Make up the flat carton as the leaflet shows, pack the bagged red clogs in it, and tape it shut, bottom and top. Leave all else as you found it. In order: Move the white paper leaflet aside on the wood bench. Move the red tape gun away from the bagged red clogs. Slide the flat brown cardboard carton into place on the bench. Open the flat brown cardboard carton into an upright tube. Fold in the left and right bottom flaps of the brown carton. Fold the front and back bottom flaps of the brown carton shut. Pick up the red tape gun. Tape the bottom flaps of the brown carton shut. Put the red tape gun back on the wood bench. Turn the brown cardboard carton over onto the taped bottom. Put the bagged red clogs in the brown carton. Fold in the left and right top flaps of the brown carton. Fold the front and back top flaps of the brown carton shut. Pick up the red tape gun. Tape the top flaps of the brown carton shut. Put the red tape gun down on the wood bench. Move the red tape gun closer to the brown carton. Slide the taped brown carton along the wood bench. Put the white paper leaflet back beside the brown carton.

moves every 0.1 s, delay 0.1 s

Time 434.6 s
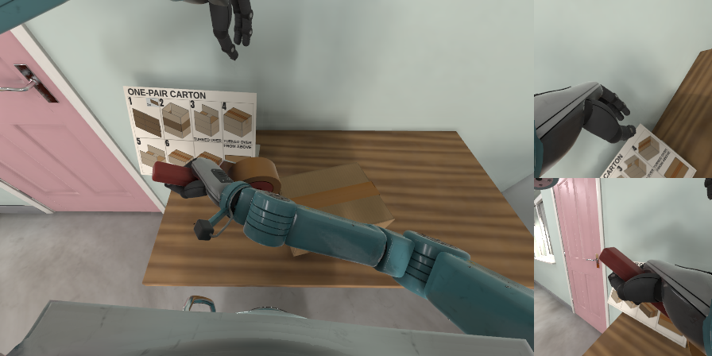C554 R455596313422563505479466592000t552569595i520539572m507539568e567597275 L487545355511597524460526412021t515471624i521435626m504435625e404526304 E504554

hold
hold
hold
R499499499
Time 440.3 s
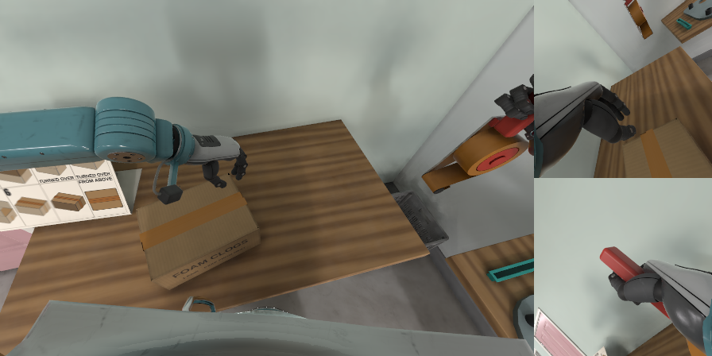C554 R600557331404472500505482598000t552570595i520539571m507539568e629557241 L480597320505600505422507438021t515471624i521435626m504435625e383549288 E504554

B508475487
B505485492
hold
hold
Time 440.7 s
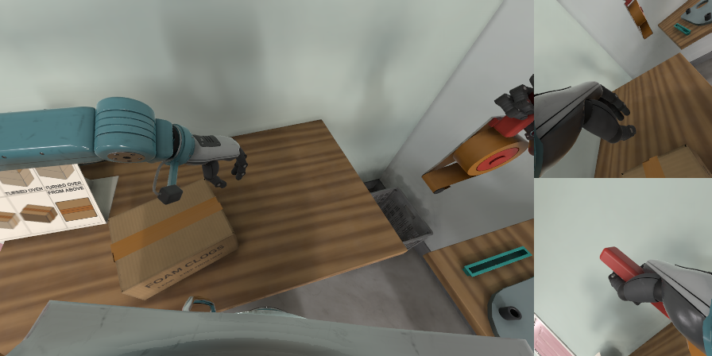C554 R600557331404472500505482598000t552570595i520539571m507539568e631557241 L480597320505600505422507438021t515471624i521435626m504435625e385549290 E504554

B500500500
R500495499e500497499 L500496499e501505498
R502489500e499491499 L502488500e502508495
R500480499e499484499 L500481500e503506493
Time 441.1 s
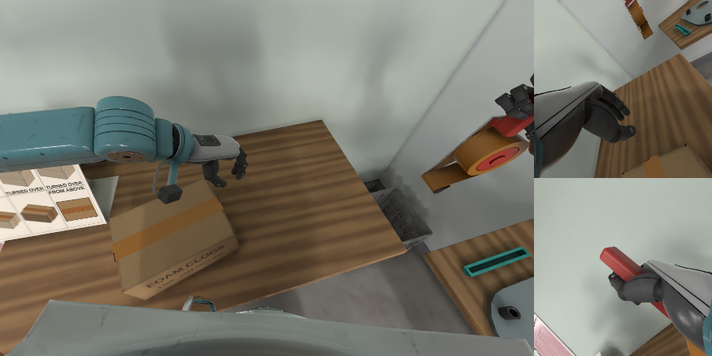C554 R601557331404472500505482598000t552570595i520539571m507539568e632558241 L480596320506600505422507438021t515471624i521435626m504435625e386551290 E504554

R498475499e499481498 L498478499e504503493
R499477500e499482499 L499479499e505502493
R501484501e498485500 L501484500e506502493
Re498492501 L501492501e506507494
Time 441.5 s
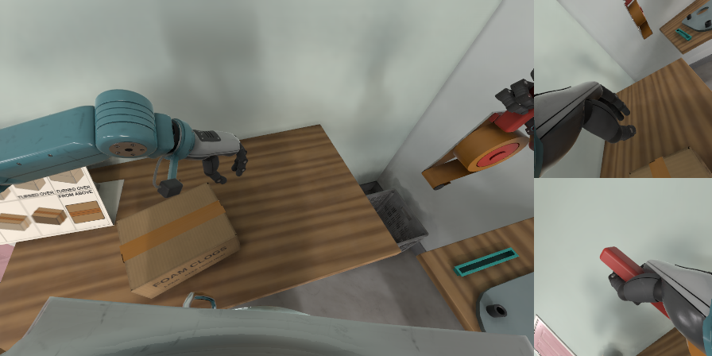C554 R601556333404472500505482598000t552570595i520539571m507539568e631560242 L480596322506600505422508438021t515471624i521435626m504435625e388561289 E504554

R499498500 Le503508496
L499501500
hold
hold
